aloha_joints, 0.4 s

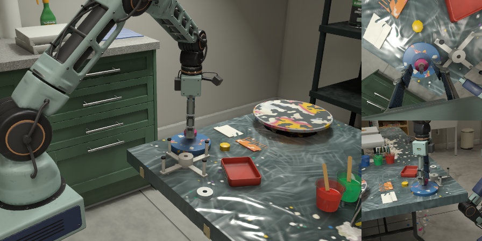R joints 9 41 24 87 -19 57 -114, 583 69 67, 0 0 -100, -71 -70 0, 60. Torso joints 230. Camera -219 -735 592, 63 67 -40, 73 -68 1
[0.163, 0.715, 0.426, 1.511, -0.329, 0.989, -1.992, 0.44, 0.230]

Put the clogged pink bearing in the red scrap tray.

[0.162, 0.716, 0.425, 1.515, -0.331, 0.982, -1.991, 0.15, 0.230]
